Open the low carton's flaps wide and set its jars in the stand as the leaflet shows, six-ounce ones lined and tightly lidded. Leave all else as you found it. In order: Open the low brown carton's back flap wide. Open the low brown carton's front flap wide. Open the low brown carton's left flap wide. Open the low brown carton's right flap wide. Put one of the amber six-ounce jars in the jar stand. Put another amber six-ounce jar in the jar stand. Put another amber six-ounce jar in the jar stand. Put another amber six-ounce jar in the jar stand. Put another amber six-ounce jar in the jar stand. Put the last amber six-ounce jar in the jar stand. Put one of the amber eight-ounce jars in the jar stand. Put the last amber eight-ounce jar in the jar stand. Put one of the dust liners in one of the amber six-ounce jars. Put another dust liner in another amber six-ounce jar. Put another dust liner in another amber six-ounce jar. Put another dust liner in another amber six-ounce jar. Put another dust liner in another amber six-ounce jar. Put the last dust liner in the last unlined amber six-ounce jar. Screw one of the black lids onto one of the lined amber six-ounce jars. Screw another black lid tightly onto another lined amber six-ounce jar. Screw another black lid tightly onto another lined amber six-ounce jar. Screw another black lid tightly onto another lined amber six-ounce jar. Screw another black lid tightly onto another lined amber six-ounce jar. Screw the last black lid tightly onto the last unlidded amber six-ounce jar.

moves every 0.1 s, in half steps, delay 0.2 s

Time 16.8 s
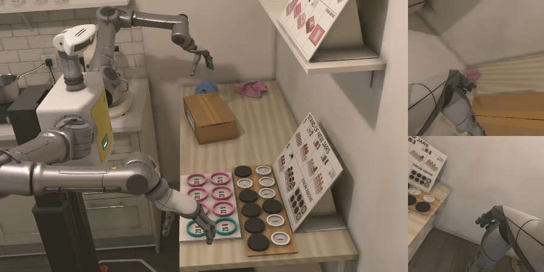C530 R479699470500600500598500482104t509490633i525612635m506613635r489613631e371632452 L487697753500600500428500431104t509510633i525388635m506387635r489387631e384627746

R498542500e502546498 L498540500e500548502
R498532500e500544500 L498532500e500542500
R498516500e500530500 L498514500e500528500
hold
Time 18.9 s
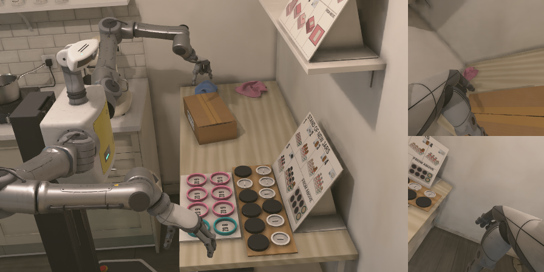C530 R479709470500600500598500482104t509490633i525612635m506613635r489613631e371646452 L488711753500600503428502431064t510504634i516396637m506453580r489457572e385641747

L529608515526498503500t502490498i500507499
L522610511524498503500t502490494i500508496
L512594506520500501500t503490492i500510493
L502570500516500499500i500510490
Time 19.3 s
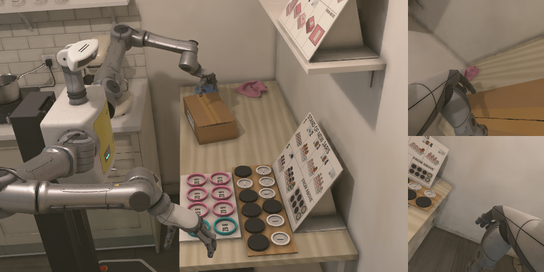C530 R479709470500600500598500482104t509490633i525612635m506613635r489613631e371646452 L493729757497599517428510431047t512492633i517405635m506453580r489457571e394649750

L498540498t501495495i499504495
L496516498504500500500i500503496
L498502500t500497501i500503500
Lt499503503i500500499
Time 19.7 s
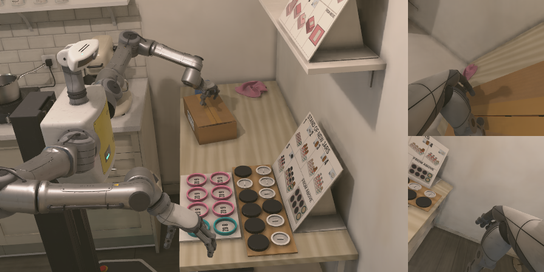C530 R479709470500600500598500482104t509490633i525612635m506613635r489613631e371646452 L494742757497597525428515432032t514482624i516416625m506453580r489457571e402658752

Lt500500499i500500499
Lt500495499i501505498m500500499r500500499
L498502500t500498497i500501499m500501500r500499500
L500514500t500501499i500499500
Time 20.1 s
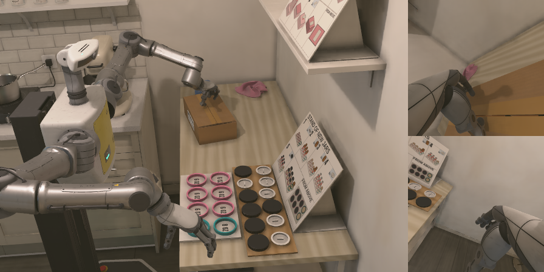C530 R479709470500600500598500482104t509490633i525612635m506613635r489613631e371646452 L494742757497597525428515432030t514482624i517418624m506453580r489457571e402658752

L502524502t500501498m500500501
L504522502
L506514502r500501500
L508506502
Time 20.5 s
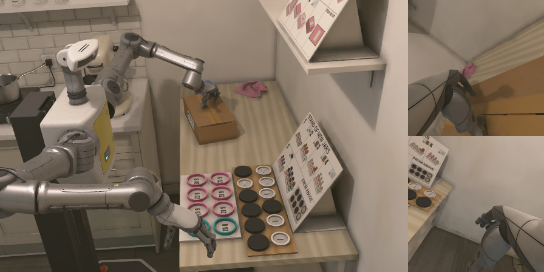C530 R479709470500600500598500482104t509490633i525612635m506613635r489613631e371646452 L495745758497597525428515432030t514481622i517418624m506453581r489456571e404660752

L510502502
L510500504
L506500504502500494500
L502496502505500482500
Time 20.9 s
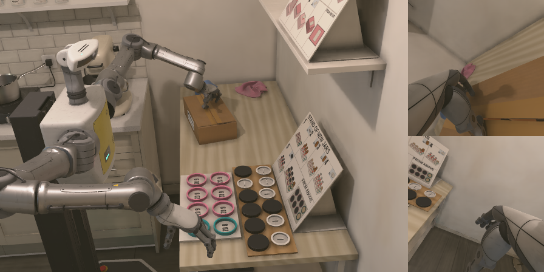C530 R479709470500600500598500482104t509490633i525612635m506613635r489613631e371646452 L497746758496597525428515432031t514483622i517417624m506453581r489457571e405662752

L496492500509500468500
L492490500509498462500t501497501
L492488498509500462500
L494484498509500468500t501496501
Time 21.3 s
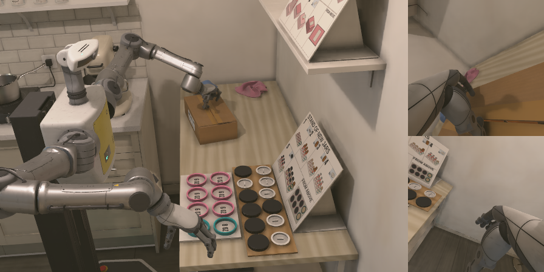C530 R479709470500600500598500482104t509490633i525612635m506613635r489613631e371646452 L497745758514595530433531433032t514483622i517417624m506453581r489457571e402660752

L496484498507500476500
L498482500
L498482500t501498499
L500480500
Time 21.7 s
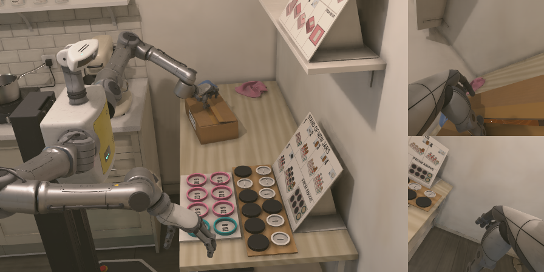C530 R479709470500600500598500482104t509490633i525612635m506613635r489613631e371646452 L498742758530589534439545435029t514481623i517417624m506453581r489457571e400659752

L502482500
L500488500
hold
Lt500500499
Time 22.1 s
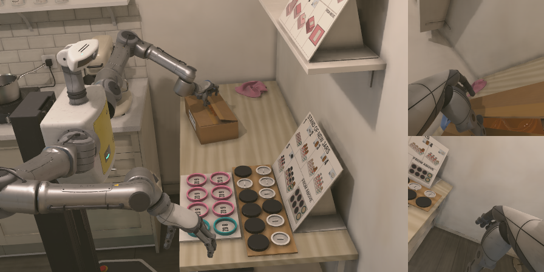C530 R479709470500600500598500482104t509490633i525612635m506613635r489613631e371646452 L498739758530589534439545435028t515480622i517417624m506453581r489457571e399657752

L498498500
L498500500t500501500
L496508500496504502500t500501500
L496518502494508504500
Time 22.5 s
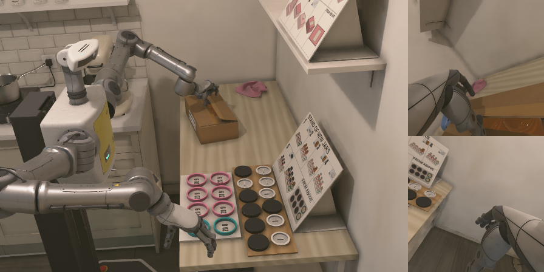C530 R479709470500600500598500482104t509490633i525612635m506613635r489613631e371646452 L498739758530589534439545435029t515480622i517417624m506453581r489457571e399657752

L496520502490514508500
L500518500488516512500
L502512500486516513500
L504508500488514510500
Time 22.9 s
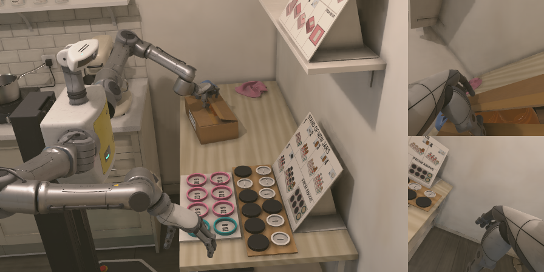C530 R479709470500600500598500482104t509490633i525612635m506613635r489613631e371646452 L498743758527593526431537438029t515481622i517417624m506453581r489457571e398656752

L512496502
L520480503
L524454505
L528436507
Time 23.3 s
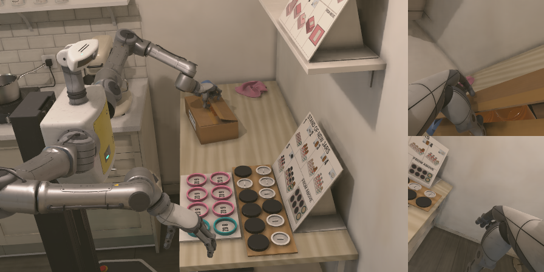C530 R479709470500600500598500482104t509490633i525612635m506613635r489613631e371646452 L501743758524595520426531440030t515481622i517417624m506453581r489457571e398656751

L540430510t500500501
L557440514
L575454519
L589470521
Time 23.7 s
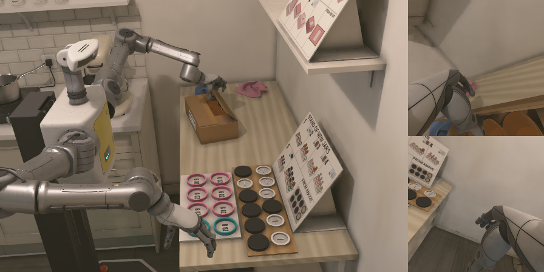C530 R478709470500600500598500482104t509490633i525612635m506613635r489613631e371646452 L509730760524595520426531440031t514482623i517417624m506453581r489457571e399655751

L595496522e576550495
L593518522e580556491
L587538521e580562487
L573552517t500499499
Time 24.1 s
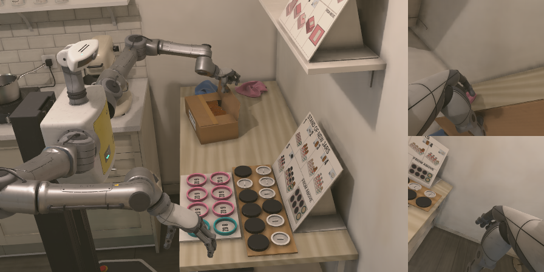C530 R479709470500600500598500482104t509490633i525612635m506613635r489613631e371646452 L528728765523595519426530440031t514482623i517417624m506453581r489457571e413665751

L552556512
L532540507
L514498505t500499500
L496452502t500499500
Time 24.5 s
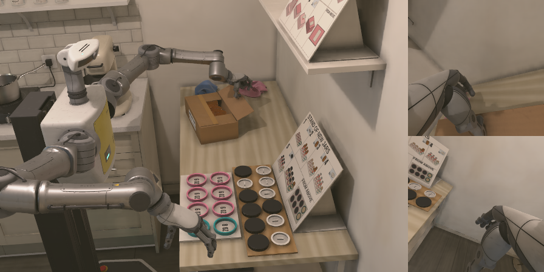C530 R479709470500600500598500482104t509490633i525612635m506613635r489613631e371646452 L541738768523595519426530440030t514481622i517417624m506453581r489457571e425675748

L474414495
L447404486498500502500
L417424473488502512500
L395458464481502523500t500501501
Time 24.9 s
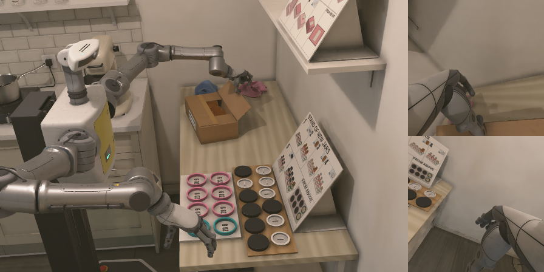C530 R479709470500600500598500482104t509490633i525612635m506613635r489613631e370646452 L538727768524595520426531440029t515480622i517417624m506453581r489457571e422671749

L382488460477500531500
L382508458473500535500t500501500
L388528460469500539500
L401544464468500541500
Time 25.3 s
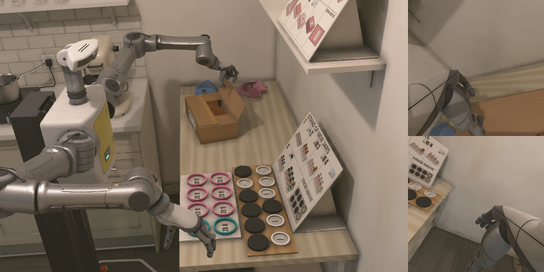C530 R479709470500600500598500482104t509490633i525612635m506613635r489613631e371646452 L513721759506600505422508438030t514481623i517417624m506453581r489457571e405657751

L417562471466500541500
L433570479467500539500
L449566484471500533500
L464548489479500525500
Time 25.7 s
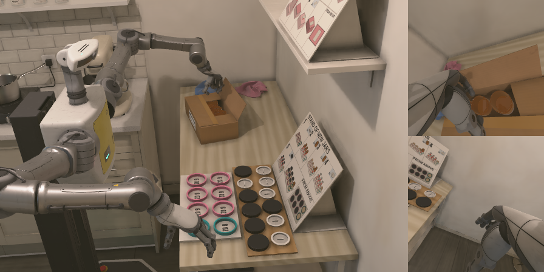C530 R479709470500600500598500482104t509490633i525612635m506613635r489613631e371646452 L497730752482597486424477439030t514482622i517417624m506453581r489457571e401655751

L480524493489500514500
hold
hold
hold
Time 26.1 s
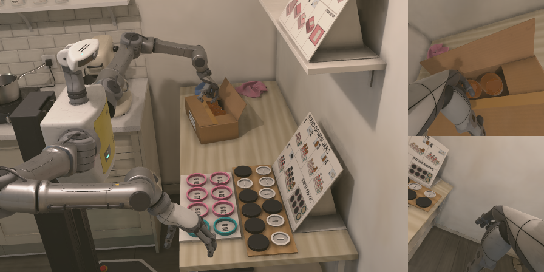C530 R479709471500600500598500482104t509490633i525612635m506613635r489613631e371646452 L490738749468591474429459443030t514482622i517417624m506453581r489457571e403659752

L498520498
L496542498
L496554498
L494548498
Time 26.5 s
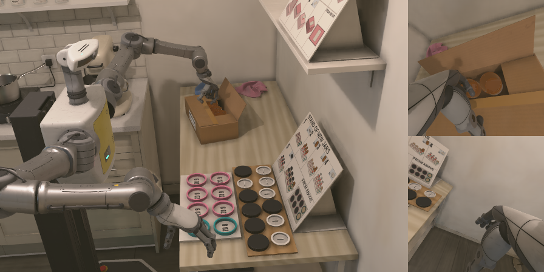C530 R479709470500600500598500482104t509490633i525612635m506613635r489613631e371646452 L490742749468591474429459443030t514482622i517417624m506453581r489457571e404661752

L486524497
L480494495
L482460495
L484438495
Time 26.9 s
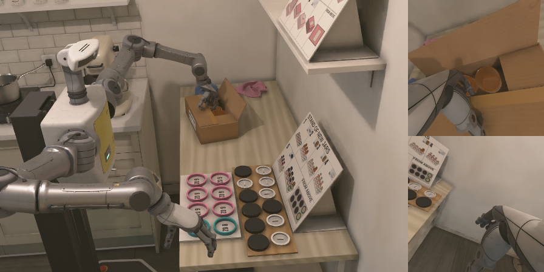C530 R479709471500600500598500482104t509490633i525612635m506613635r489613631e371646452 L488748748468591474429459443030t514482622i517417624m506453581r489457571e404662752

L478428495
L468428491
L454434488500500500500i500501499
L437442484
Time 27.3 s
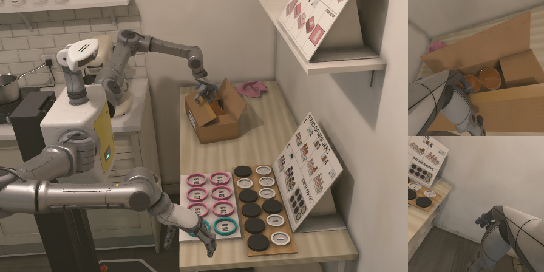C530 R479709470500600500598500482104t509490633i525612635m506613635r489613631e371646452 L485737748469591474429459443031t514482622i517417624m506453581r489457571e400656751

L421456483
L411472479e429440475
L405496478e431448473
L405516478e441452470
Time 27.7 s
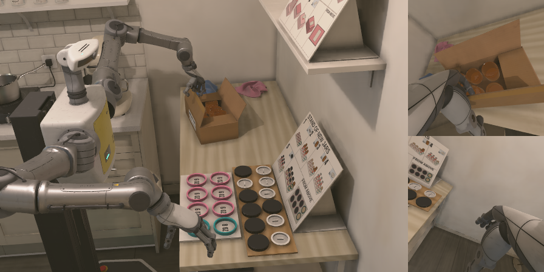C530 R479709470500600500598500482104t509490633i525612635m506613635r489613631e371646452 L469726744469592475429460442030t514481622i517417623m506453581r489457571e384640746

L411538481
L421550483
L442554488i499501501
L462544491
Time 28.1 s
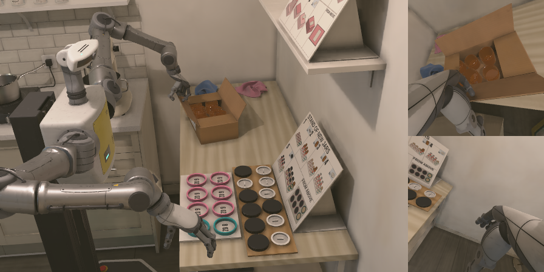C530 R479709470500600500598500482104t509490633i525612635m506613635r489613631e371646452 L453731740469592475429460443030t514482622i517417623m506453581r489457571e375633742

L478508495
L492466498
L514424503
L533406513502498500500
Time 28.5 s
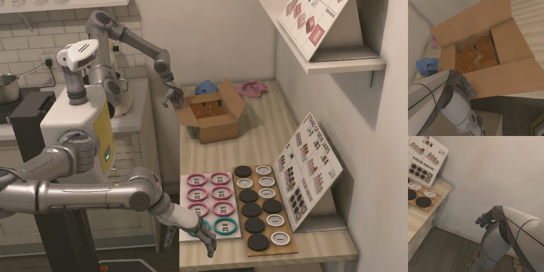C530 R479709470500600500598500482104t509490633i525612635m506613635r489613631e371646452 L446736738468591474429459443030t514482622i516418624m506453581r489457571e373631740

L557416534510492494500
L576444557520484487500i500499499
L585478575529476483500
L583500585535470479500
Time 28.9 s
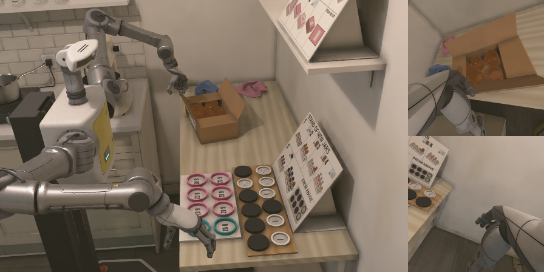C530 R479709470500600500598500482104t509490633i525612635m506613635r489613631e371646452 L457719745474594479431467436030t514482622i516418624m506453581r489457571e373629739

L581512587539468477500
L579518583541466474500
L571534573545464472500
L562552562549462470500
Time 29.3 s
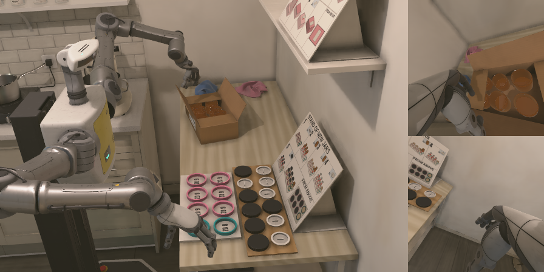C530 R479709470500600500598500482104t509490633i525612635m506613635r489613631e371646452 L475721763490600500444494417030t514482622i516417623m506453581r489457571e384637745

L554564552551462470500
L548568544549464470500
L535558531539470475500
L525542521529478481500
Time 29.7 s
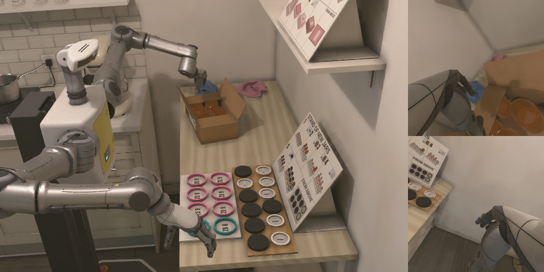C530 R479709470500600500598500482104t509490633i525612635m506613635r489613631e371646452 L487733776505595531470531410030t514482622i516417623m506453581r489457571e398656751

L512520510520488489500
L504508502
Le512500498
hold
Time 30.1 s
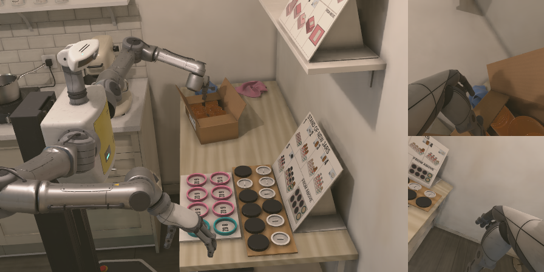C530 R479709470500600500598500482104t509490633i525612635m506613635r489613631e371646452 L491738779509589544482545412030t514482622i516417623m506453581r489457571e404666753

L498498500500500500500
hold
L500500502
L512508504
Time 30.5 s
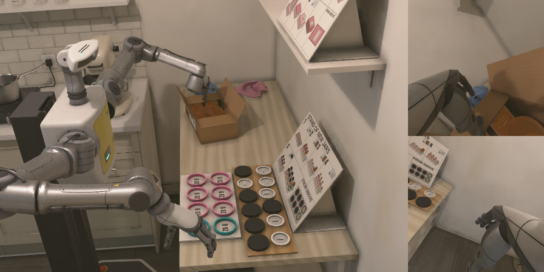C530 R479709470500600500598500482104t509490633i525612635m506613635r489613631e371646452 L491738779509589545483545413030t514482622i516417623m506453581r489457571e405665752

L524522507
L534536509500498500500
L536544511
L524546505
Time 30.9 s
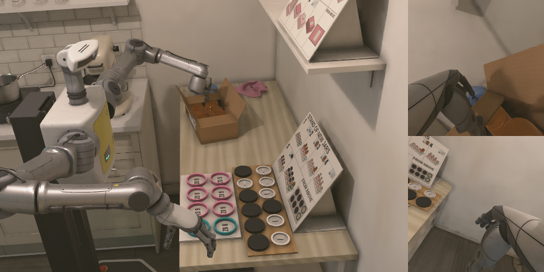C530 R479709470500600500598500482104t509490633i525612635m506613635r489613631e371646452 L495743781508589544483545412030t514482622i516417623m506453581r489457571e409670752

L508540504
L494518508
L493490516
L495458516
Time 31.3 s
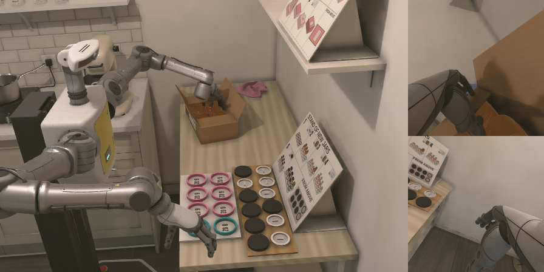C530 R479709470500600500598500482104t509490633i525612635m506613635r489613631e371646452 L498751782508589544483545412030t514482622i516417623m506453581r489457571e413676752

L494436512
L493426518
L491426530t500499500
L488432544
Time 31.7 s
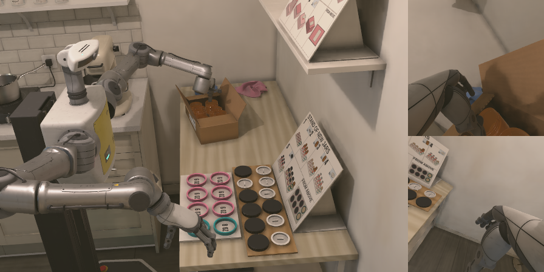C530 R479709470500600500598500482104t509490633i525612635m506613635r489613631e371646452 L497740786508589545483546413031t514482622i516417623m506453581r489457571e410670752

L482440559
L479456577
L475472589
L476496595
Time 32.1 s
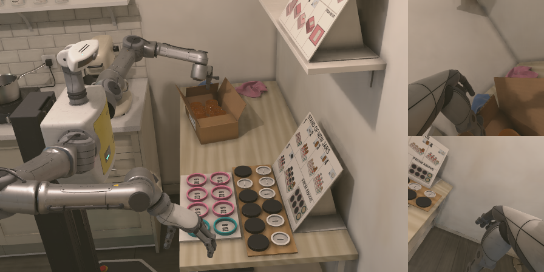C530 R479709470500600500598500482104t509490633i525612635m506613635r489613631e371646452 L495728798508589545483545412030t514481622i516417623m506453581r489457571e404662752

L476518593
L475540587
L479554577
L484558555
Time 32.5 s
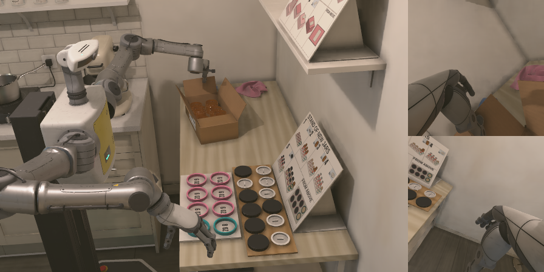C530 R479709470500600500598500482104t509490633i525612635m506613635r489613631e371646452 L490729815508589544483545412030t514481622i516417623m506453581r489457571e402662752

L487548535
L493508516
L496460502
L501414478
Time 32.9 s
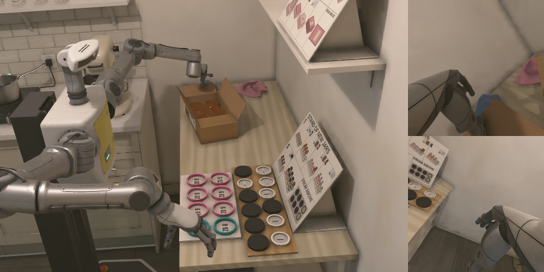C530 R479709471500600500598500482104t509490633i525612635m506613635r489613631e371646452 L488739825508589544483545412030t515481622i516417623m506453581r489457571e404668753

L506396454498500500500
L511414420490500502500
L512446391482500503500
L511478373476500505500
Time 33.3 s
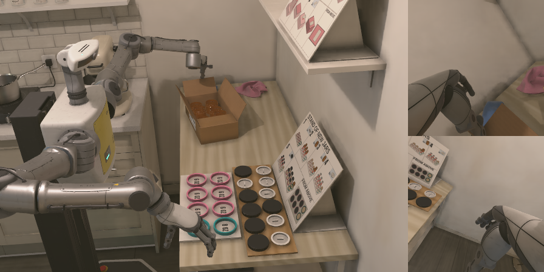C530 R479709470500600500598500482104t509490633i525612635m506613635r489613631e371646452 L489723820508590544483545412030t515481622i516417623m506453581r489457571e401661752

L511494367472500507500
L509504366468500507500
L511506363468500507500
L509506366468500507500
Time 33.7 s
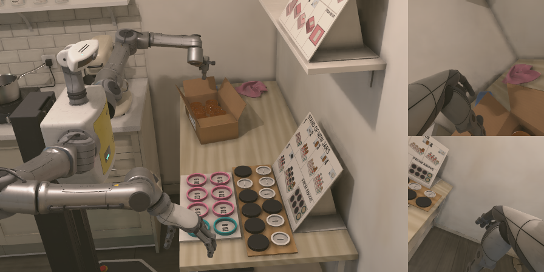C530 R479709470500600500598500482104t509490633i525612635m506613635r489613631e371646452 L491719793506596529482529406030t515481622i516417623m506453581r489457571e399655751

L509506366468500507500
L509512370464500507500
L509522376462502509500
L510536388458502510500
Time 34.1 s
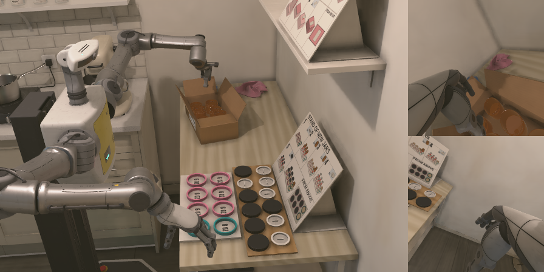C530 R479709470500600500598500482104t509490633i525612635m506613635r489613631e371646452 L493721765502600508482508402030t515481622i516417623m506453581r489457571e402657751

L508548400454500510500
L507556410450500510500
L505556414452500510500
L505548428460500508500
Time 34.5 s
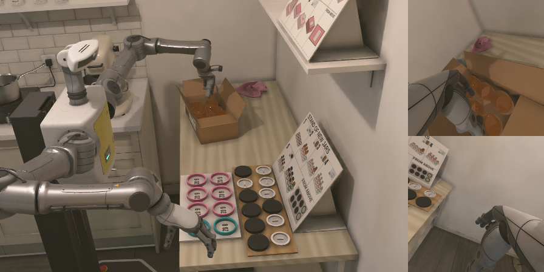C530 R479709470500600500598500482104t509490633i525612635m506613635r489613631e371646452 L496730740495597475482475405030t515481622i516417623m506453581r489457571e409665751

L504536444468500507500
L501520468480500505500
hold
L498500498
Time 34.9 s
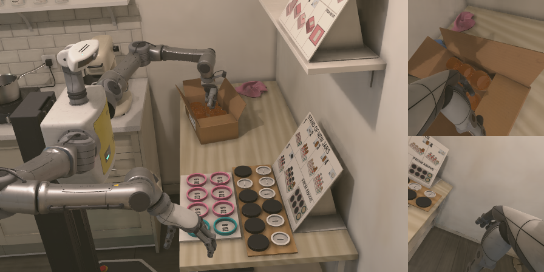C530 R479709470500600500598500482104t509490633i525612635m506613635r489613631e371646452 L497737728491589455484454413030t515481622i516417623m506453581r489457571e413670751

hold
L496502498
L486512497
L472522493
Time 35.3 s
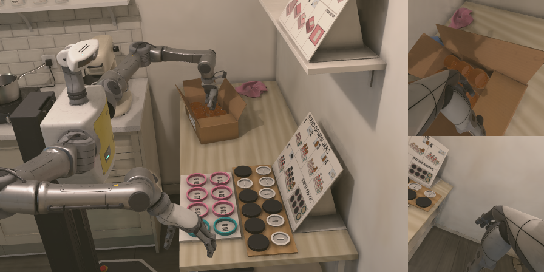C530 R479709470500600500598500482104t509490633i525612635m506613635r489613631e371646452 L497738727491588454484453413030t515481622i516417623m506453581r489457571e413671751

L462534491
L460542490
L472546493
L488542496
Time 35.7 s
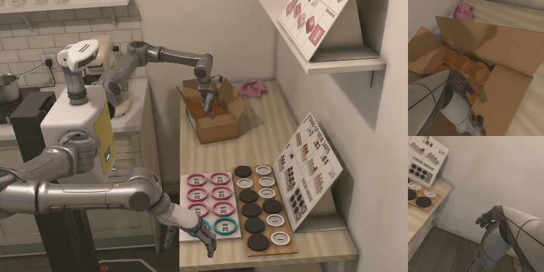C530 R479709470500600500598500482104t509490633i525612635m506613635r489613631e371646452 L490745725491588454484453413030t515481622i516417623m506453581r489457571e409670752

L500520492
L503494484
L503460482
L501436486
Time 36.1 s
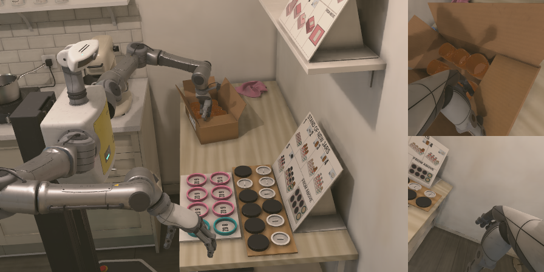C530 R479709470500600500598500482104t509490633i525612635m506613635r489613631e371646452 L489750724491588454484453413030t515481622i516417623m506453581r489457571e409672752

L501424482
L505428470
L510434454i500501501
L514442439
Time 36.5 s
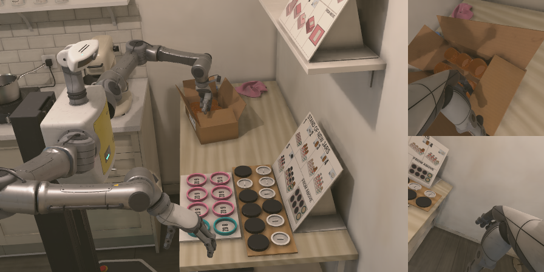C530 R479709470500600500598500482104t509490633i525612635m506613635r489613631e371646452 L490738720491588454484453413030t515481622i516417623m506453581r489457571e409669752

L517456423e550510488
L519472413e565520482
L520494407e573534477
L520516405e573546475
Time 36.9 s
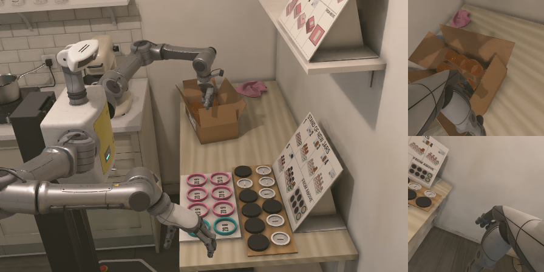C530 R479709470500600500598500482104t509490633i525612635m506613635r489613631e371646452 L494727704491588454484453413029t515481622i516417624m506453581r489457571e419670749

L519540411
L517552423i500501499
L512556444
L507544464
